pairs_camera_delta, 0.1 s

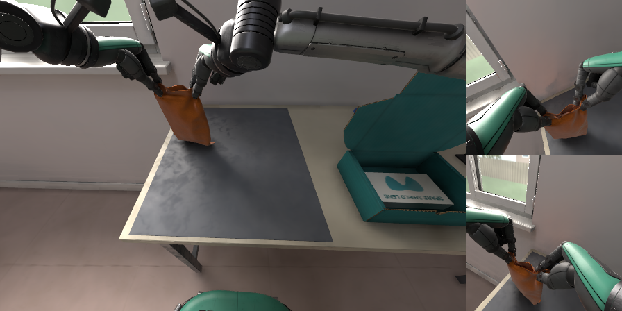R -86 -152 381, -47 44 76, -6 -88 47, 0, tips 16 39 126, 26 49 125, 8 49 127, -10 43 56, -22 42 51. L -174 -157 379, 33 46 83, -4 88 -47, 0, tips 14 -40 126, 16 -53 126, 7 -45 62, -10 -43 56, -22 -42 51. Base. Head 3 34. Camera 395, -1 -67 -74

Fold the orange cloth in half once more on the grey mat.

R: position x=+1 y=+9 z=+0 rotation rx=-0.5 ry=+0.0 rz=+0.0 thumb thumb_x=+2 thumb_y=+28 thumb_z=-12 index index_x=-6 index_y=-13 index_z=-6 middle middle_x=-3 middle_y=-13 middle_z=-8 ring ring_x=-1 ring_y=+0 ring_z=+0 little little_x=+0 little_y=+0 little_z=+0 | L: position x=+0 y=+12 z=-2 rotation rx=-0.5 ry=+0.0 rz=+0.0 thumb thumb_x=+2 thumb_y=-19 thumb_z=-6 index index_x=+3 index_y=+16 index_z=-6 middle middle_x=+0 middle_y=+1 middle_z=+1 ring ring_x=+0 ring_y=+0 ring_z=+0 little little_x=+0 little_y=+0 little_z=+0 | head pan=+0.1 tilt=+0.0
